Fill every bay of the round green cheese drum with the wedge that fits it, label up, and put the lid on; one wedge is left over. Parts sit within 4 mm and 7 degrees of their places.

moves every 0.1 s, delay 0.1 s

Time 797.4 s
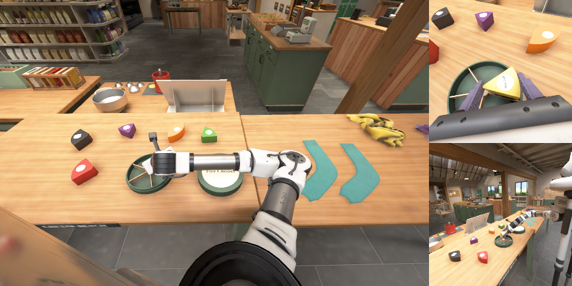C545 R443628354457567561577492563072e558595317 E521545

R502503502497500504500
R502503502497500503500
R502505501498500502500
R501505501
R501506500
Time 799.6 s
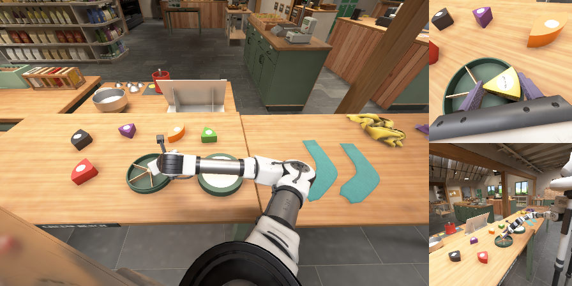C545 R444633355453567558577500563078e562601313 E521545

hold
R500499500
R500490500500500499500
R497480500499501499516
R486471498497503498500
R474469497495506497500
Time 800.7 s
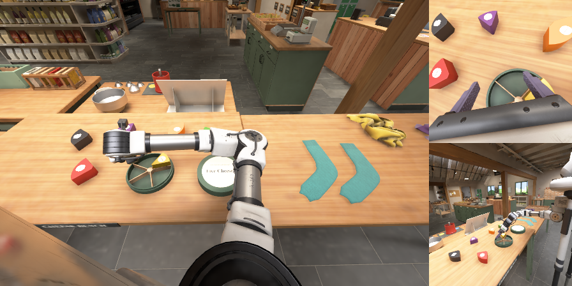C545 R419619352472580553589500546095e529587331 E521545

R445501492489513495500
R444500492488514496500
R444501492488514496500
R444501492488513497500
R445502492488512498500
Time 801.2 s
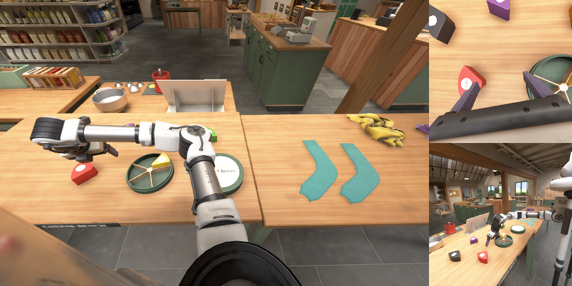C545 R393620349490591541597500525095e488582332 E521545

R450505493489511499500
R458509495491510499500
R473513497495507500500
R485513499498503501500
R495509501499501501500
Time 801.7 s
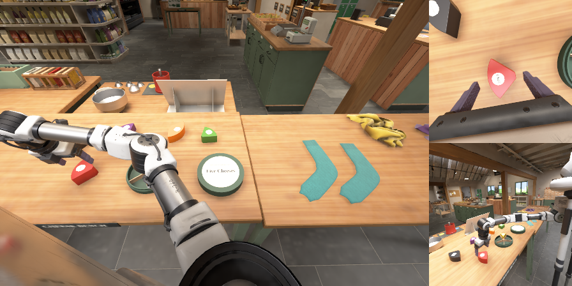C545 R369624346499597524600499506095e459580320 E521545

hold
hold
hold
hold
R501507503500499500500
R503513504500498500500
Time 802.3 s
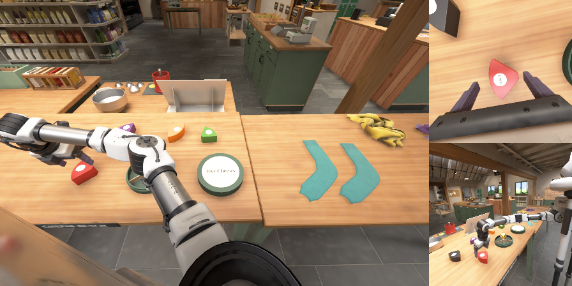C545 R368625346499597524600500505095e458581319 E521545

R503519504500498500500
R503520503501498500500
R501517502
R500512501500500500469
R500506500
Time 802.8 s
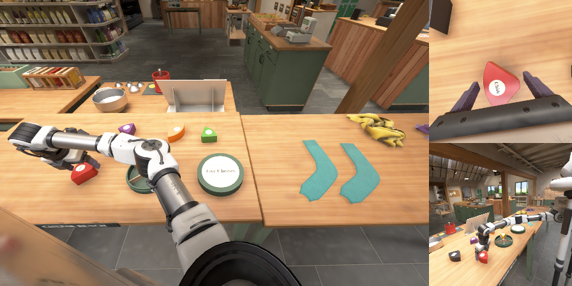C545 R370634348498597524600500508095e460585320 E521545

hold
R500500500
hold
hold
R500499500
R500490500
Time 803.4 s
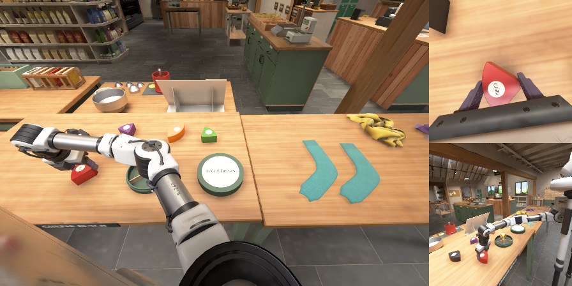C545 R370635348498597524600500508072e460586320 E521545

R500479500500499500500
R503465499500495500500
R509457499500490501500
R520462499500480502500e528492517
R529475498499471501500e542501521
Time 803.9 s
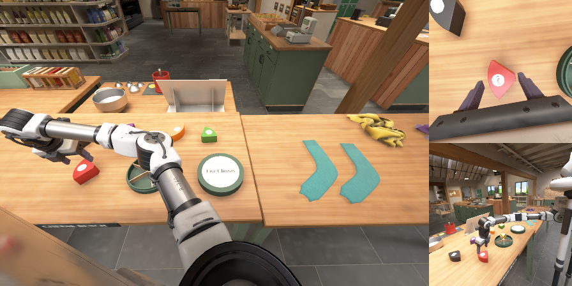C545 R371623347496597524599501515073e462580322 E521545

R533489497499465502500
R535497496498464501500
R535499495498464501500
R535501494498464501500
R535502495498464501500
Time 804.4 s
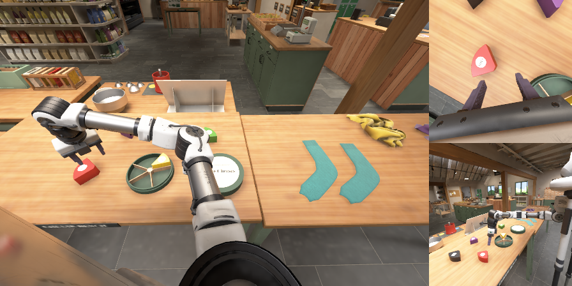C545 R389616345480597514569504572064e486582332 E521545

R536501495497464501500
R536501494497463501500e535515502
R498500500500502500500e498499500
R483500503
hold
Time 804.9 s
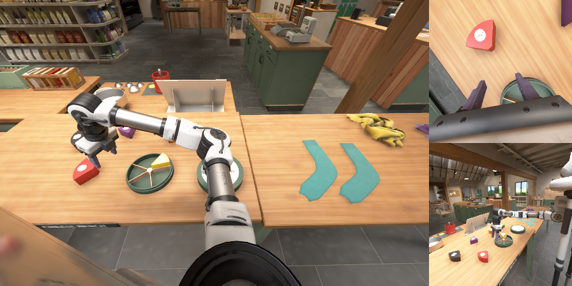C545 R398615343475597505541506591064e501587333 E521545

R501501501500501500500
R501500501
R499500500500500500531
R494501500500504500500
R489502502501511500500
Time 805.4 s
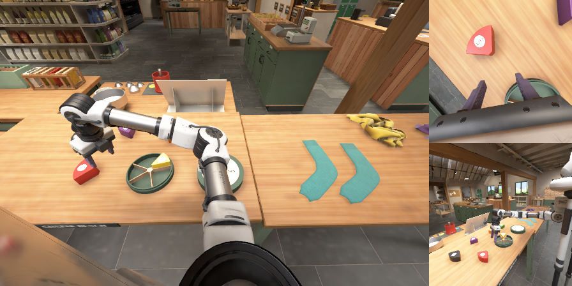C545 R398616343475597506544506590064e499585334 E521545

R482503503501519499500
R475504503501525499500
R470504504501530499500
R468505504501533498500
R467506504501534498500
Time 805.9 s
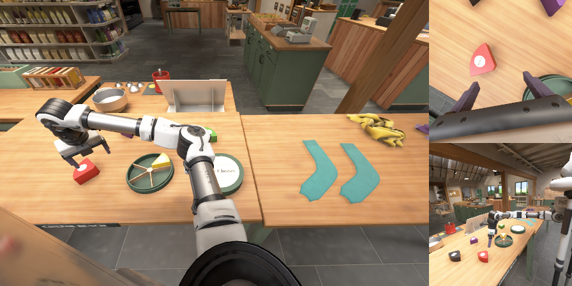C545 R386618345482597516576504565095e487582332 E521545

R467508503502533498500
R471510503502530499500
R476512502501525499500
R484512502500518499500
R490513501501511499500
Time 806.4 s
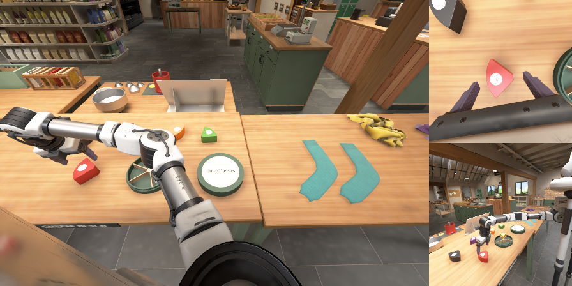C545 R372622347495597523598500520095e464579323 E521545

R495510501501505500500
hold
hold
hold
R500500499500500500500
hold
